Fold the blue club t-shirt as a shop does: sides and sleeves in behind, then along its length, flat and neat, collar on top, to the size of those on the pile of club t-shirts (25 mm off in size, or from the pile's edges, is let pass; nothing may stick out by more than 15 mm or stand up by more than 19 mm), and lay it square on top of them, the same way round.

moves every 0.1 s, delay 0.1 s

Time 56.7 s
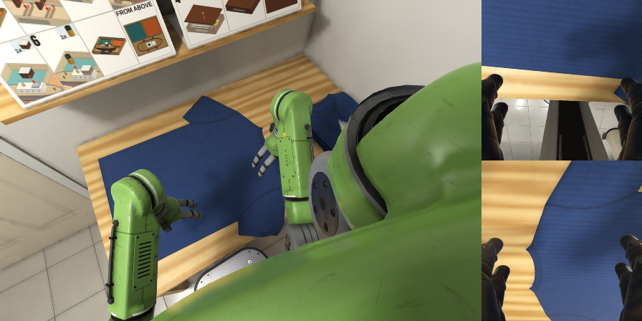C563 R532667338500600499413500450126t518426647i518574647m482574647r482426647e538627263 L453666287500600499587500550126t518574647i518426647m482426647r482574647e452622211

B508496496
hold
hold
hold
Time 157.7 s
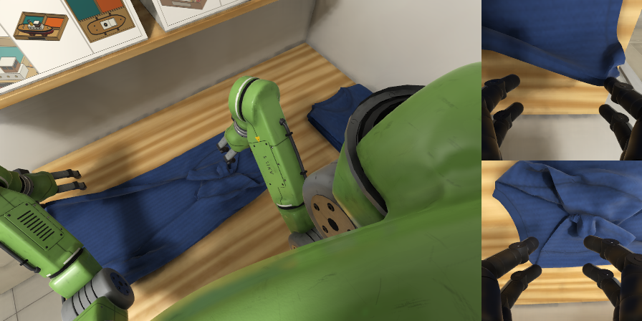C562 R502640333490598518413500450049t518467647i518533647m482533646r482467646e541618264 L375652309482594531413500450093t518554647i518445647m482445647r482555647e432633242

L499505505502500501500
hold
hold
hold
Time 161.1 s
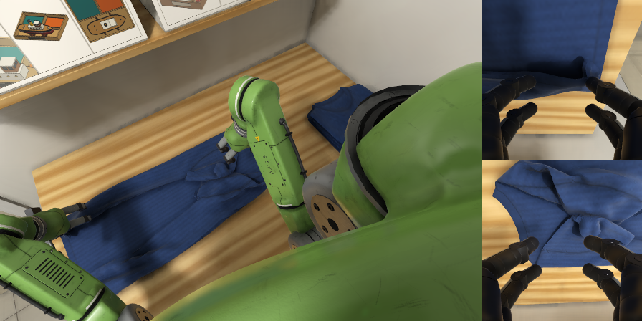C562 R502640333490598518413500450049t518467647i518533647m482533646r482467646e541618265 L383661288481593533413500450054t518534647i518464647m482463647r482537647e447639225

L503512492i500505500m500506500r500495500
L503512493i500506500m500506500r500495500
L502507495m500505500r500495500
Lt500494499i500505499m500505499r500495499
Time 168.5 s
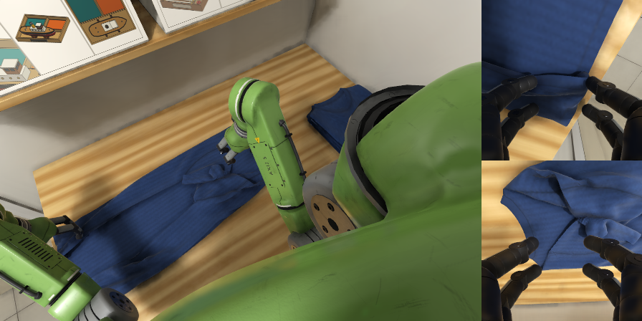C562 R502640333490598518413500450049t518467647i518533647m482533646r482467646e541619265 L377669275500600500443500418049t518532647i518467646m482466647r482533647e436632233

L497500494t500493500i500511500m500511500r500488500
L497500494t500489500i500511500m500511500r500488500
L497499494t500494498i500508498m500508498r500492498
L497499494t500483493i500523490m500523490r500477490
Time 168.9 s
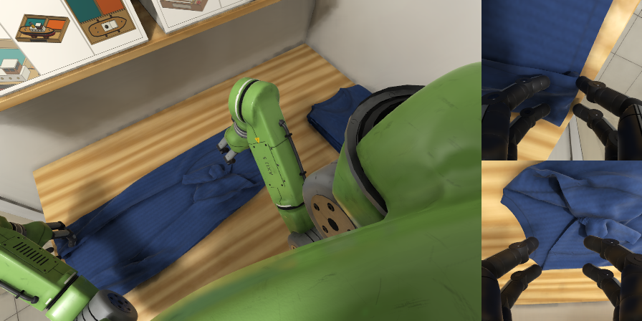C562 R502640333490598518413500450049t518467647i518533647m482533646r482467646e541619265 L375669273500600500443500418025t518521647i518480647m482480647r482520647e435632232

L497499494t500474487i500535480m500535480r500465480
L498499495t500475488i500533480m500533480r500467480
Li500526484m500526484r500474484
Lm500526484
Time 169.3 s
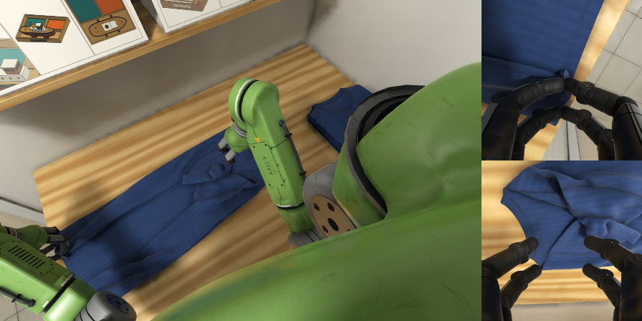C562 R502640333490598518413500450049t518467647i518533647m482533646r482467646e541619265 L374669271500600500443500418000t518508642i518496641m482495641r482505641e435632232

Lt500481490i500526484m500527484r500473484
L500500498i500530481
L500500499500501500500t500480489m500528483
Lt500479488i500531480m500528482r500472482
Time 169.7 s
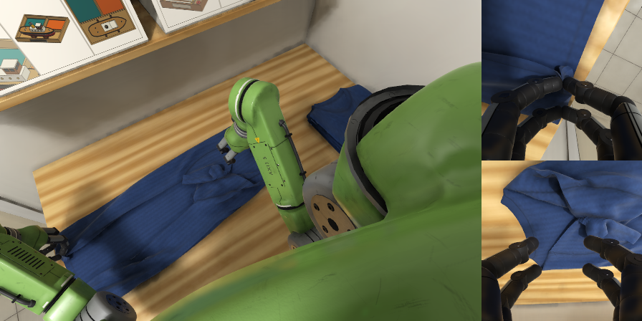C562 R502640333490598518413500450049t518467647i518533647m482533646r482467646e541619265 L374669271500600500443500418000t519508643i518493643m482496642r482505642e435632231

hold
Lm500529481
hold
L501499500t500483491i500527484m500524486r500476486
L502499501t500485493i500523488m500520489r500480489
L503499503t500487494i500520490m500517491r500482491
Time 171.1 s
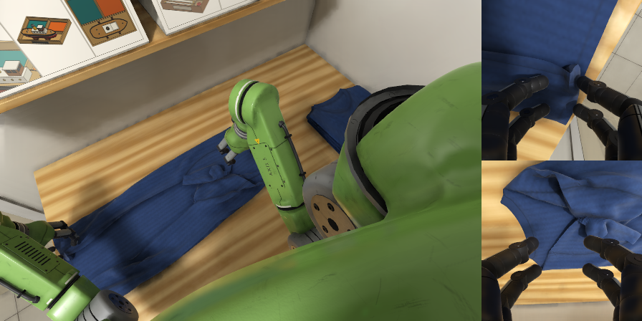C562 R502641333490598518413500450049t518467647i518533647m482533646r482467646e541620265 L376670274500600500442500418030t519523647i518477647m482478647r482522647e436632232

hold
hold
L501496499
L501492499
L501489499
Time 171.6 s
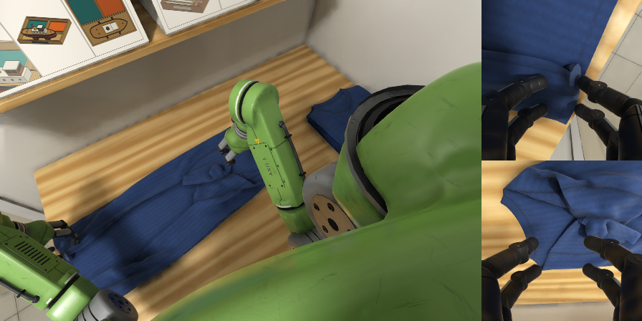C562 R502641333490598518413500450049t518467647i518533647m482533646r482467646e541620265 L376669274500600500442500418032t519524647i518476647m482476647r482524647e436632232

L501488499
L501489499
L500491500
hold
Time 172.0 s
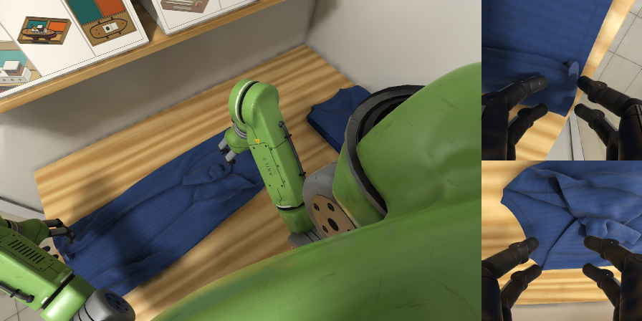C562 R502641333490598518413500450049t518467647i518533647m482533646r482467646e541620265 L376664274500600500442500418032t519524647i518476647m482476647r482524647e435629232

L501498499
L501499499
hold
R498500500500501500500t500498500i500502500m500502500r500498500
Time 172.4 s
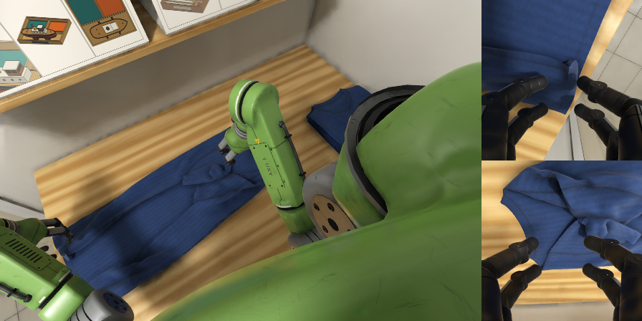C562 R502641333490598518413500450049t518467647i518533647m482533646r482467646e541620265 L376663274500600500442500418032t519524647i518476647m482476647r482524647e435628232

R484505507499505499500
R470511515497509499500t500498500i500502500m500502500r500498500
R465514518497511499500t500497500i500503500m500503500r500497500
R466514517497512499500
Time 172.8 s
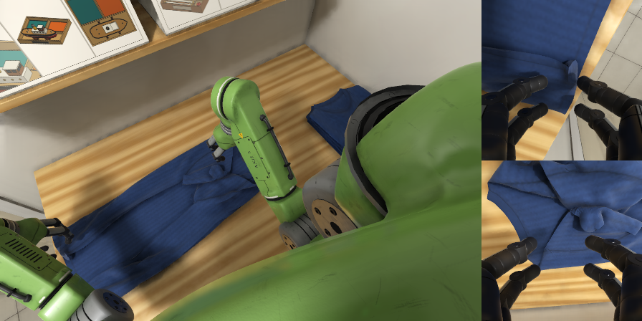C562 R495644337492598517410500457052t518465647i518534647m482534646r482465646e537621271 L376663274500600500442500418032t519524647i518476647m482476647r482524647e435628233

R469515515497512499500t500496500i500504500m500504500r500496500
R473515513497511499500t500498500r500498500
R478515510498511499500t500496500i500504500m500504500r500496500
R482515508498511500500
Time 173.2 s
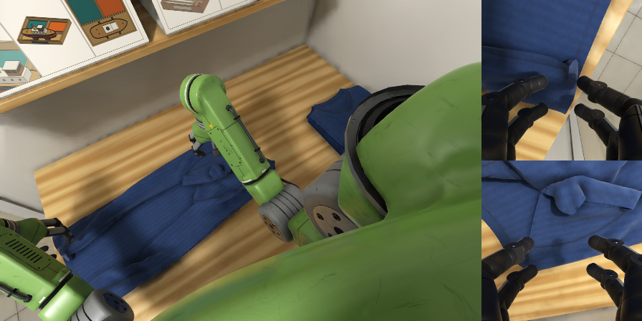C562 R481652344498599512403501475060t518462647i518538647m482538646r482462646e527623283 L376663274500600500442500418032t519524647i518476647m482476647r482524647e435628232

R486516507498508500500
R489517506499505501500
R491518506499504501500i500501500
R492518505499503501500
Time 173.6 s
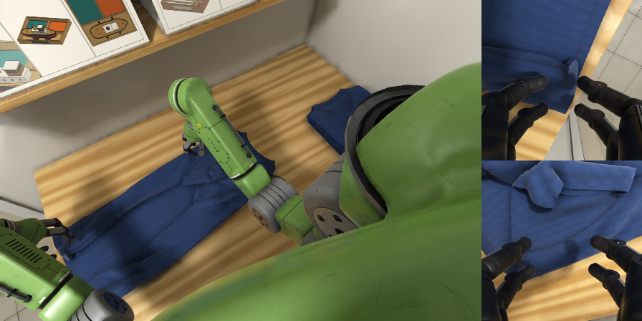C562 R475660348500600509401501486065t518459647i518540647m482540646r482459646e522626288 L376663274500600500442500418032t519524647i518476647m482476647r482524647e435628232

R493518503500503501500
R494519503500503501500
R496519502499504501500
R499518501499504501500
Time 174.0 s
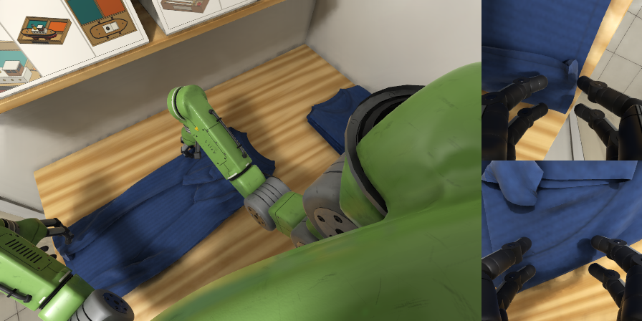C562 R472667350500600508400501490066t518459647i518541647m482540646r482459646e520630290 L376663274500600500442500418032t519524647i518476647m482476647r482524647e435628232

R500511500
hold
hold
hold
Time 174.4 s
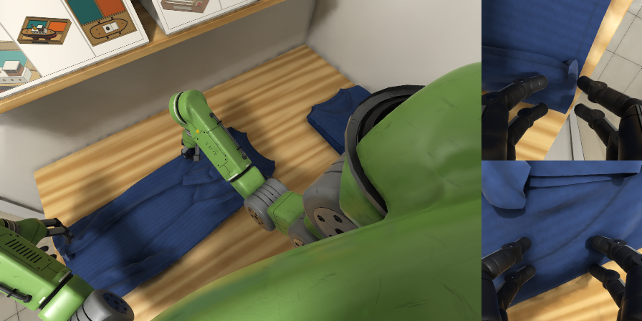C563 R471672350500600507400500494066t518459647i518541647m482540646r482459646e520632290 L376663274500600500442500418032t519524647i518476647m482476647r482524647e435628232

hold
hold
R501500491
R501500483
R501500479
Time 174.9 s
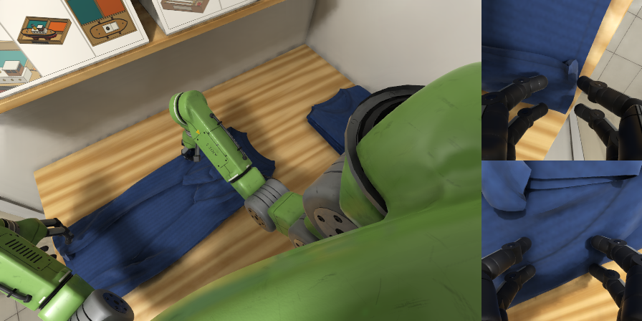C563 R471672348499600507400500494066t518459647i518541647m482540646r482459646e521633289 L376663274500600500442500418032t519524647i518476647m482476647r482524647e435628232

R501500479
R501500479
R501499480
R501498480
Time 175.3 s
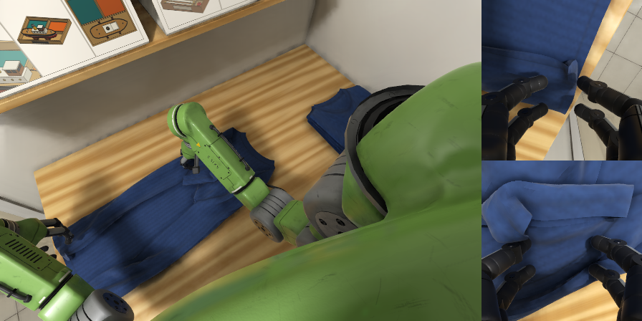C562 R471672340499600508400500494066t518459647i518541647m482540646r482459646e524634284 L376663274500600500442500418032t519524647i518476647m482476647r482524647e435628232

R501498480
R502497480
R503496480
R502495479
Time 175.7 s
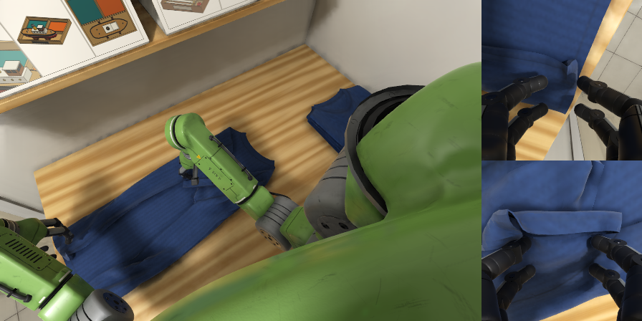C562 R471671331499600508400500494066t518459647i518541647m482540646r482459646e527635279 L376663274500600500442500418032t519524647i518476647m482476647r482524647e435628232

R502495480
R502496480
R502497480
R503498480
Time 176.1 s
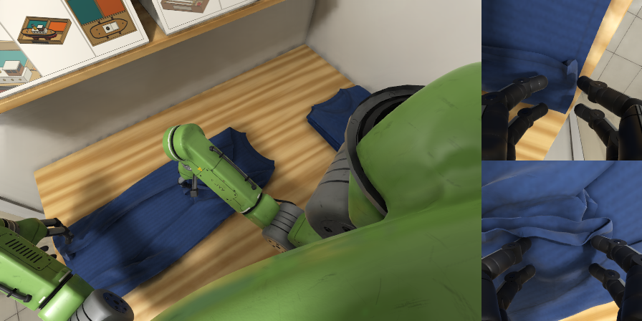C562 R471669322499600508400500494066t518459647i518541647m482540646r482459646e530635275 L376663274500600500442500418032t519524647i518476647m482476647r482524647e435628232

R503498481
R502499488
Re502492499
hold
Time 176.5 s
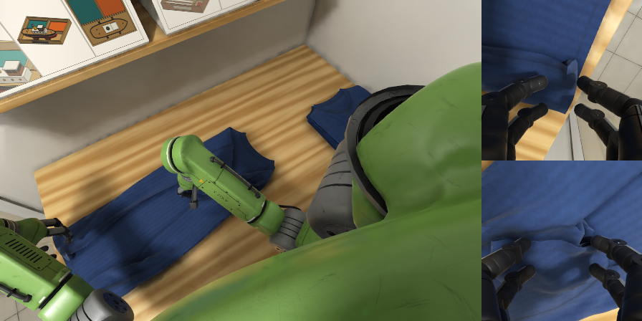C562 R472669315499600508400500494066t518459647i518541647m482540646r482459646e533635273 L376663274500600500442500418032t519524647i518476647m482476647r482524647e435628233

hold
hold
R502491498499498500500t500501500i500499500r500501500 L506491494500502500500t500501500i500499500m500499500r500501500
R503483497499497500500t500502500i500498500m500499500r500502500 L511482489500504500500t500502500i500498500m500498500r500502500
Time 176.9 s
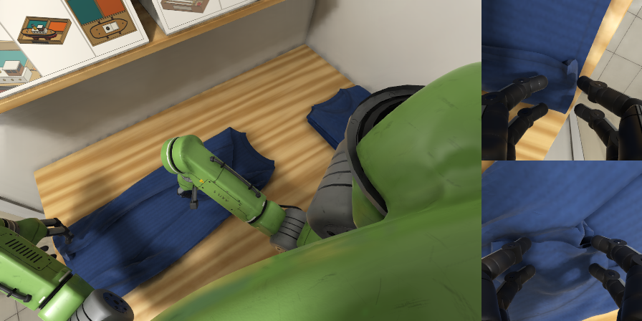C562 R472669315500600507400500494066t518459647i518541647m482540646r482459646e534634272 L376663274500600500442500418032t519524647i518476647m482476647r482524647e435628232

R504479496499497500500t500504500i500494500m500494500r500506500 L515480487500504500500r500502500
R505479495499496500500t500502500i500498500m500498500r500502500 L517482485500505500500t500502500i500497500m500498500r500503500
R505478496499493500500t500504500i500495500m500495500r500505500 L517484483500506500500m500498500
R505477497498491499500t500502500i500499500m500499500r500501500 L517486483500506500500t500502500i500497500m500498500r500503500
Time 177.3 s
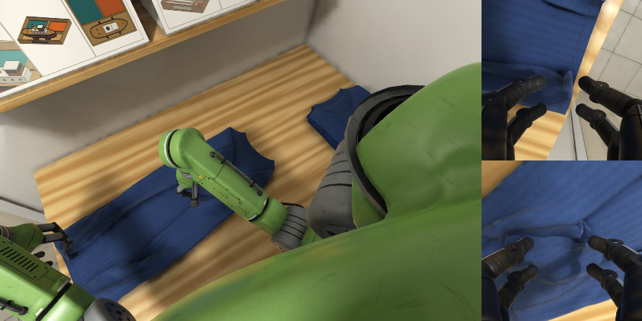C562 R473661314499600506401500488059t518462647i518537647m482537646r482463646e534628272 L382656268499600500437500422036t519526647i518474647m482474647r482526647e441622228

R506476498498490499500t500504499i500494499m500494499r500506499 L513490488499505499500t500502500m500498500
R507477498498490500500t500501500i500501500m500500501r500499500 L506496494
R504486498499493500500i500501500m500501500r500499500e506476496 Le503494498
Rt500499500
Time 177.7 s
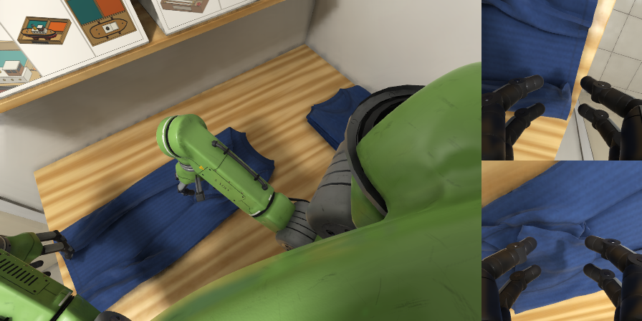C562 R475651313499600503403500474052t518465646i518534646m482534646r482466646e535618272 L386651263500600500432500427041t519528647i518472647m482472647r482528647e446617224

Rm500501500
hold
R501499500 L501499500
R501495500e500495500 L501495500e501493499
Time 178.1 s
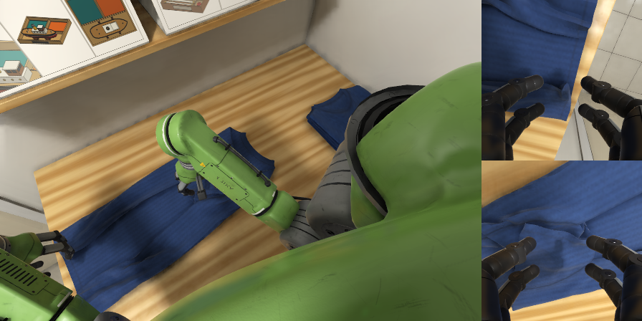C562 R476650312499600503404500472055t518464647i518536647m482536647r482465646e536614271 L386652263500600500432500427041t519529647i518471647m482472647r482529647e447616224

R501488499e500488500 L501488499e501486499
R501481499e500481500 L501481499e501481499
R501475499e500476500 L501475499e500477500
R501471500e499473500 L500470500e500473500
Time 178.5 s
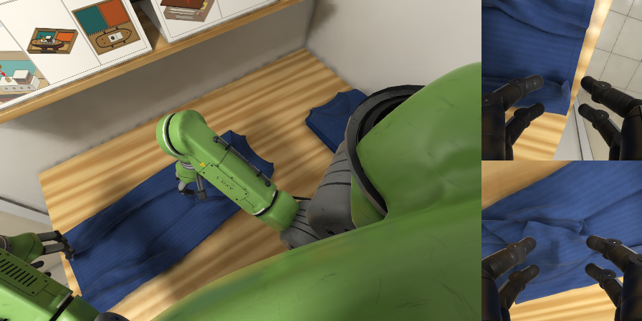C562 R476650312499600503404500472055t518464647i518536647m482536647r482465646e536616271 L387652263500600500432500427041t519529647i518471647m482472647r482529647e447617224

R501473499e499474500 L500472500e500473500
R501477499e500477500 L501476499e501477500
R501478500e500478500 L501478499e501479499
R501478500e500478500 L501479499e501479500
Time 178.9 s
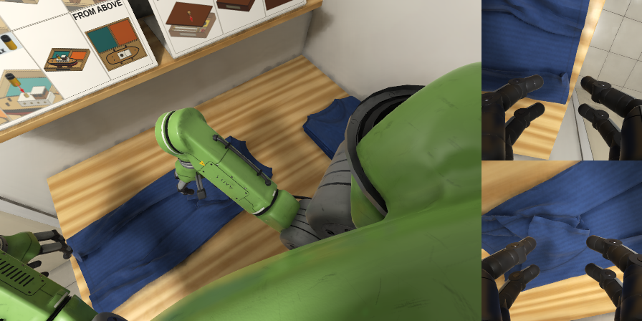C562 R476648312499600503404500472055t518464647i518536647m482536647r482465646e536614271 L386650263500600500432500427041t519529647i518471647m482472647r482529647e447616224

R501480499e500480500 L501480500e501480500
R501486499e501484499 L501485500e501484499
R501493499e500492500
L500498499
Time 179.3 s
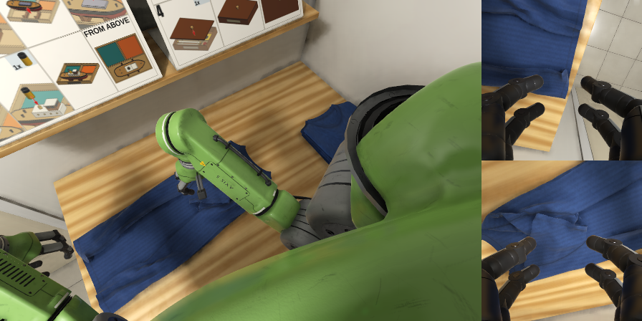C562 R476649312499600503404500472055t518464647i518536647m482536647r482465646e536614271 L387651264500600500432500427041t519529647i518471647m482472647r482529647e447615224

R500499500
hold
hold
R518506507500501500500t500502500i500498500m500498500r500502500
